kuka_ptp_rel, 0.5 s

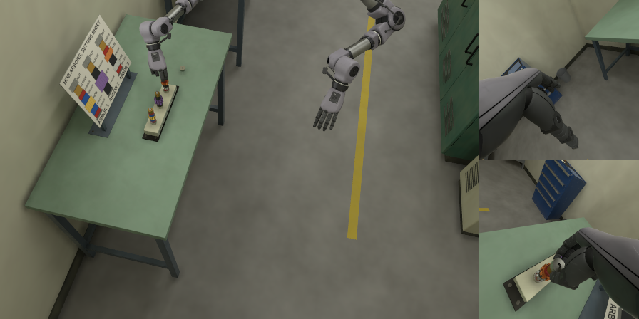R joints 4 23 89 50 -69 -50, 463 -344 162, -1 -1 -100, 70 71 -1, 22, tips 15 28 124, 22 66 125, 5 65 125, -11 40 59, -27 37 54. L joints -24 56 122 30 -53 33, 407 432 305, 0 0 -100, -100 0 0, 96, tips 15 12 123, 26 -105 124, 5 -106 125, -16 -106 122, -40 -102 103. Torso joints 738. Base. Camera 1473 570 1677, -45 -21 -87, -48 88 3

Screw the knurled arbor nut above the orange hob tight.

R: PTP_REL {A1 -5.39, A2 -15.66, A3 3.00, A4 -53.26, A5 9.25, A6 66.68}
R: GRIP(7.6)
R: SET_ring({ring_x -0.2, ring_y 2.0, ring_z -3.0})
R: SET_little({little_x -0.2, little_y 1.9, little_z -2.0})
L: PTP_REL {A1 0.00, A2 -0.11, A3 0.03, A4 -0.04, A5 -0.06, A6 -0.04}
